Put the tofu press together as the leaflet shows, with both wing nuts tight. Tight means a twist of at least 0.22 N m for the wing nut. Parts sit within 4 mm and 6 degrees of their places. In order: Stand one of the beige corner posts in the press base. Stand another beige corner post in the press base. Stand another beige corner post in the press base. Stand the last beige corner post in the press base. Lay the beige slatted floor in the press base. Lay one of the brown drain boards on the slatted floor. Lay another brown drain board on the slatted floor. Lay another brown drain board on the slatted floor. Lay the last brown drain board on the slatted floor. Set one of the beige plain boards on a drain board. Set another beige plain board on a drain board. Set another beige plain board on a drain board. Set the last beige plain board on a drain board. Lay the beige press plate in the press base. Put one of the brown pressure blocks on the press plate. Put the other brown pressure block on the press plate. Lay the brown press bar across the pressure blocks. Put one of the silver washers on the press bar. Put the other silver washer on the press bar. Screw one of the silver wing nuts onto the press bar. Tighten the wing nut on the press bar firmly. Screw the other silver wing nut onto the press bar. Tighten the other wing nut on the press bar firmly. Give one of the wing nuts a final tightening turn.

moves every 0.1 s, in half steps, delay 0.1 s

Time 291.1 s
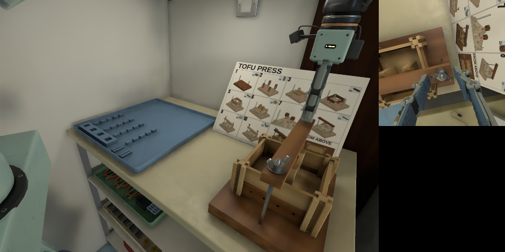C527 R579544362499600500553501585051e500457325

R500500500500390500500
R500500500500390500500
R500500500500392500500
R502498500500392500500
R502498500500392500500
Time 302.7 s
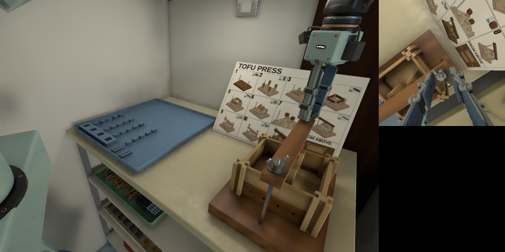C527 R579544362499600500587501550033e500458326

hold
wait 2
R498472498
R494446494500498500506
R483440477500486500500
R470456460500474500500
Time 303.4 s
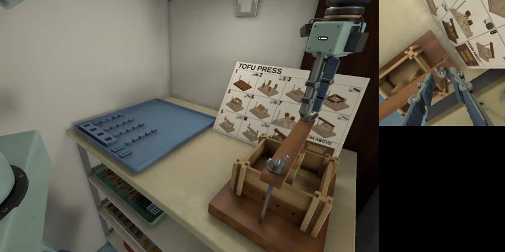C527 R579538361499600501587501550036e499455325

R463470454500468500497e457438478
R459482452498466500500e459446476
R461490454498464500500e466452470
R463494454500464502500
R465496454500464502500
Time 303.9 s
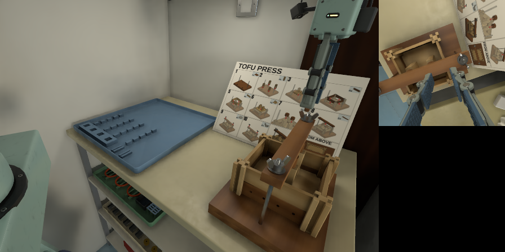C527 R569531349500600500568500573036e488440318

R464500456498466500500
R464502458498464500500
R464502460500464502500
R464504458500466502500
R464504456498466500500
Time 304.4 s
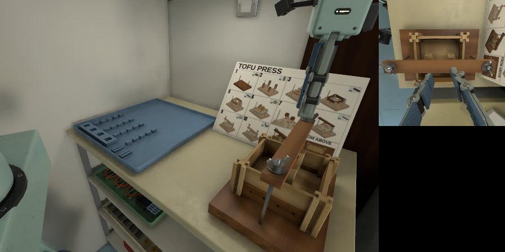C527 R559531338500600500539500592036e480431309

R464504458498466500500
R464506458500464502500
R465508454500464502500
R463508452500466500500
R461508450498466500500
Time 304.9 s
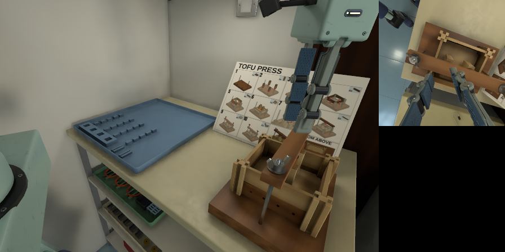C527 R549532325500600500506500600036e473424300

R461512452498466502500
R466520458500470502500
R472526464500478500500
R485518481500488500500
R496508496
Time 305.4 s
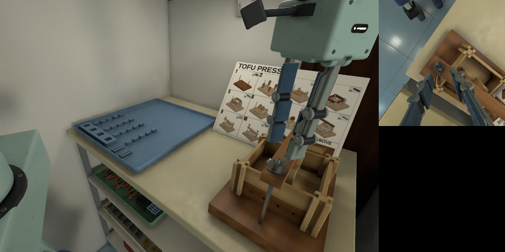C527 R539537313500600500477501597036e466420294

R500504500
R500502500
hold
hold
R500510500498502500500
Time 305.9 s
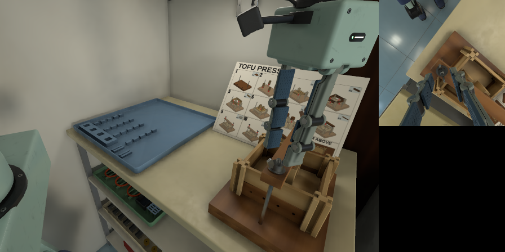C527 R538538313500600499475501597036e467420294

R500522500498502502500
R500526500
R502522500
R500514500
R500510500
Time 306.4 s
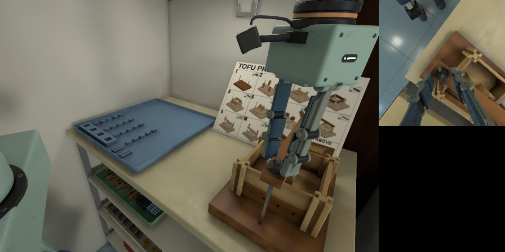C527 R539544313499600498476501597036e470422295

hold
hold
R500498500500500498474
hold
R500500500
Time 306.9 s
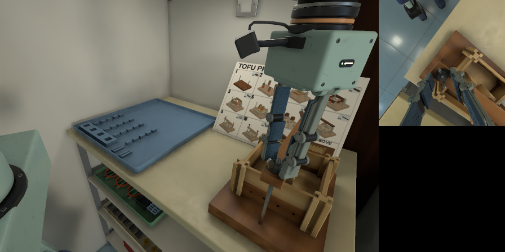C527 R539544313500600499476501597031e470422295

hold
hold
hold
R500500498500508500500
R500502498500546500500
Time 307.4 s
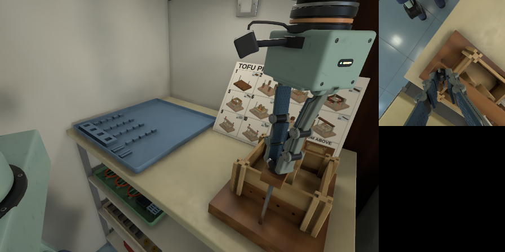C527 R538544313500600499477501597017e470422295

R500502498500586502500
R500500498500604502500
R502500498500600500500
R500500498498562500500
hold
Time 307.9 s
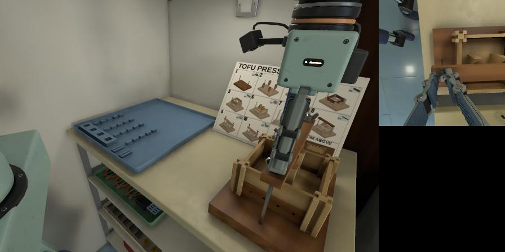C527 R539544313498600500550501587018e469422298

R500500498500506500500
hold
hold
R500500498500550500500
R500500498500588500500
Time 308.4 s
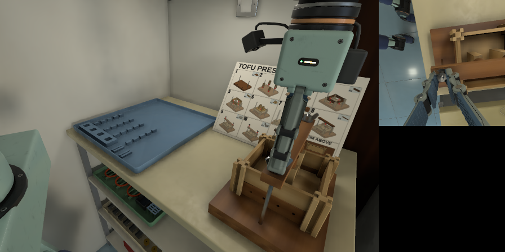C527 R539544312498600500557501582018e469422298

R500500498500564500500
hold
hold
hold
R500500500498552502500
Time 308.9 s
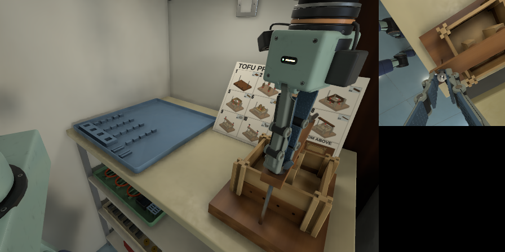C527 R539544312499600501582501557018e469422300

R500500500500590502500
R500500500500564500500
R500500500500524500500
hold
hold
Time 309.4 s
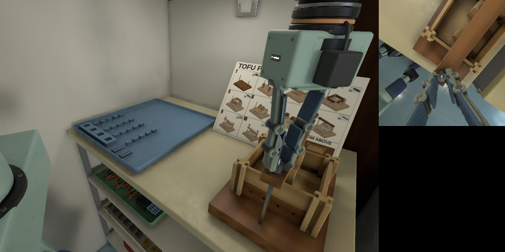C527 R539544312498600501598501519018e468423302

R500500500500506500516
hold
hold
hold
hold
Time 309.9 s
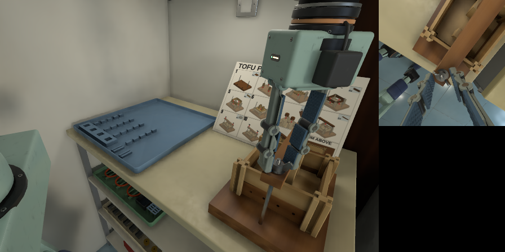C527 R539544312498600501599501516034e468423302

hold
R498472498
R488446495500500500526
R461438486
R437444478
R437458478
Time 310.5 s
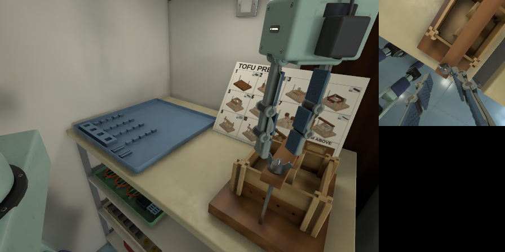C527 R535535311499600501599501516048e461419297

R451472483
R474490491
R494502498
hold
hold
